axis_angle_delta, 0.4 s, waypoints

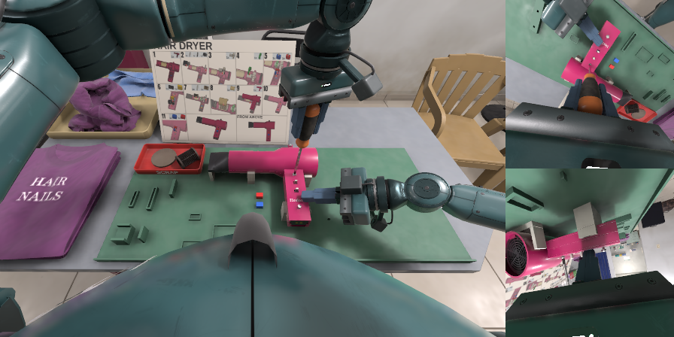R 354 -124 93, 24 86 -46, -96 27 0, 0. L 426 -104 230, 1 0 -100, -31 95 -1, 29. Base. Head 0 52. Camera 104 0 509, 62 0 -78, 0 -100 0

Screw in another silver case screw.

right position: 0.0 -0.1 -0.3; rotation: -0.78 0.62 0.12 0.6
left position: 0.0 -0.2 -0.2; rotation: 0.00 0.00 -1.00 55.1; gripper: 0.0
